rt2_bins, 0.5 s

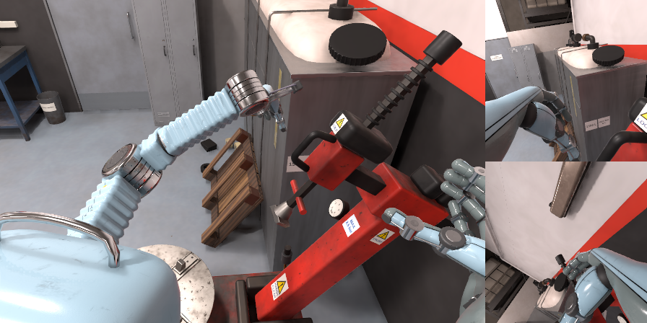R 400 -161 1758, 25 96 15, 97 -25 0, 108, tips 16 23 126, 25 155 127, 7 155 127, -11 156 122, -28 156 103. L 683 233 1590, 35 -34 -87, -70 -71 0, 57, tips 16 -53 128, 25 -127 127, 6 -127 127, -11 -127 122, -28 -130 106. Camera 51 -168 2012, 61 51 -60, 64 -77 0

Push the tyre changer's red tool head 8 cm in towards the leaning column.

0 128 128 128 128 128 128 0 128 128 128 128 128 128 128 128 128 128 128 128 128 128 128 121 134 138 128 128 128 118 128 128 128 128 128 128 128 128 128 128 128 128 128 128 128
